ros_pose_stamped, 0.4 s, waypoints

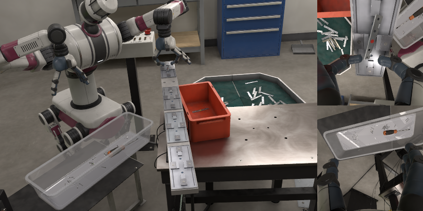R 480 -280 448, 0 0 -100, 0 100 0, 126, tips 0 -75 145, 23 74 147, 0 74 147, -23 74 147. L 646 155 435, 1 2 -100, -66 -75 -2, 27, tips 0 23 129, 23 -103 129, 0 -21 130, -23 -102 129. Camera 1711 -818 1045, -67 56 -50, 68 73 -8
right_pose: {position: {x: 0.4802, y: -0.2802, z: 0.4481}, orientation: {x: -0.001, y: 1.000, z: -0.001, w: 0.000}}
right_gripper: {position: 0.1261}
right_thumb: {thumb_x: 0.0000, thumb_y: -0.0753, thumb_z: 0.1451}
right_index: {index_x: 0.0230, index_y: 0.0737, index_z: 0.1467}
right_middle: {middle_x: 0.0000, middle_y: 0.0737, middle_z: 0.1467}
right_ring: {ring_x: -0.0230, ring_y: 0.0737, ring_z: 0.1467}
left_pose: {position: {x: 0.6456, y: 0.1547, z: 0.4351}, orientation: {x: -0.935, y: 0.356, z: -0.003, w: 0.010}}
left_gripper: {position: 0.0271}
left_thumb: {thumb_x: 0.0000, thumb_y: 0.0233, thumb_z: 0.1292}
left_index: {index_x: 0.0230, index_y: -0.1028, index_z: 0.1290}
left_middle: {middle_x: 0.0000, middle_y: -0.0215, middle_z: 0.1304}
left_ring: {ring_x: -0.0230, ring_y: -0.1024, ring_z: 0.1292}

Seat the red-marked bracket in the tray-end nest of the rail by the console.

right_pose: {position: {x: 0.4803, y: -0.2802, z: 0.4480}, orientation: {x: -0.001, y: 1.000, z: -0.001, w: 0.000}}
right_index: {index_x: 0.0230, index_y: 0.0736, index_z: 0.1468}
right_middle: {middle_x: 0.0000, middle_y: 0.0736, middle_z: 0.1468}
right_ring: {ring_x: -0.0230, ring_y: 0.0736, ring_z: 0.1468}
left_pose: {position: {x: 0.6482, y: 0.1551, z: 0.4361}, orientation: {x: -0.928, y: 0.369, z: -0.019, w: 0.042}}
left_gripper: {position: 0.0275}
left_thumb: {thumb_x: 0.0000, thumb_y: 0.0234, thumb_z: 0.1293}
left_index: {index_x: 0.0230, index_y: -0.1023, index_z: 0.1294}
left_middle: {middle_x: 0.0000, middle_y: -0.0215, middle_z: 0.1303}
left_ring: {ring_x: -0.0230, ring_y: -0.1021, ring_z: 0.1293}
